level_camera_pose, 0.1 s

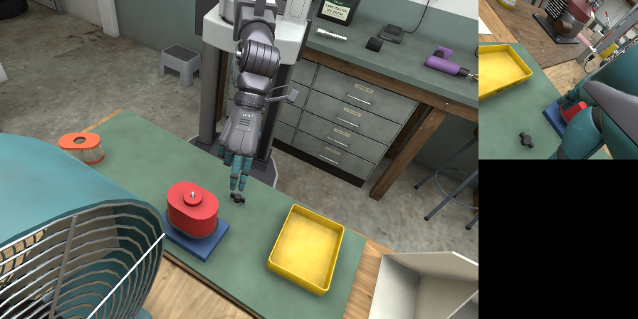R 69 477 442, 0 100 0, -20 0 -98, 89, tips 15 -5 122, 24 99 121, 7 100 123, -9 31 79, -18 32 70. Camera 610, 9 71 70, 99 -13 0
R517619361500600500480500402089t500500500i500500500m500500500r500500500l500500500

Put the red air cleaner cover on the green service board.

R516611359500600500476500403091t500499500i500501500m500501500r500500499l500501500
